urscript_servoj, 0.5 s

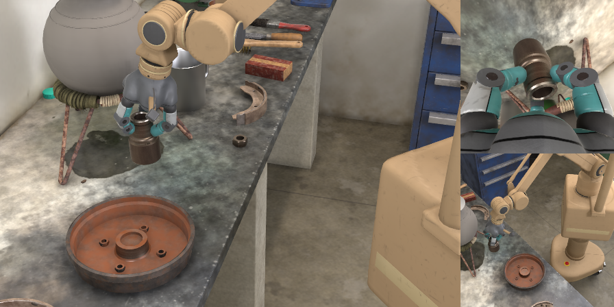R joints -39 53 136 -1 74 2, 560 432 144, 21 16 -96, 77 59 27, 37, tips 0 -27 118, 27 15 119, -25 14 119. Torso joints 105. Camera -555 849 838, 74 -40 -55, -48 -87 -1
servoj([-0.6871, 0.9319, 2.3782, -0.0104, 1.2996, 0.0350])
rq_move(184)
set_thumb([0.000, -0.027, 0.118])
set_index([0.027, 0.015, 0.119])
set_middle([-0.025, 0.014, 0.119])
set_torso([0.105])

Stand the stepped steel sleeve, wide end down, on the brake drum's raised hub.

servoj([-0.6964, 0.9190, 2.3783, -0.0109, 1.3006, 0.0351])
rq_move(212)
set_thumb([0.000, -0.012, 0.108])
set_index([0.004, 0.002, 0.101])
set_middle([-0.002, 0.002, 0.100])
